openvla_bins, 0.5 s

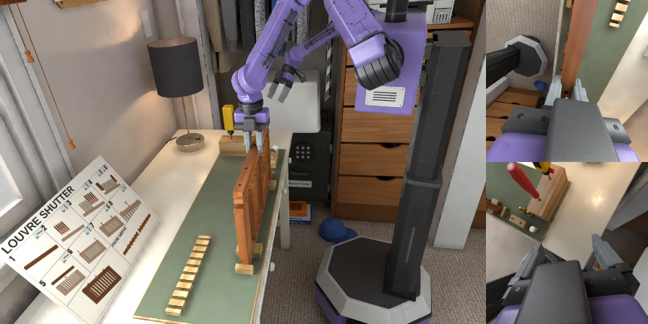R 153 -303 1571, -43 89 15, -42 -34 84, 94. L 34 -41 1006, 8 86 50, -98 -3 22, 24. Base. Camera 746, -9 -86 -50

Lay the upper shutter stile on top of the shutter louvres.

128 128 128 128 128 128 255 128 133 131 128 128 128 1 128 128 128
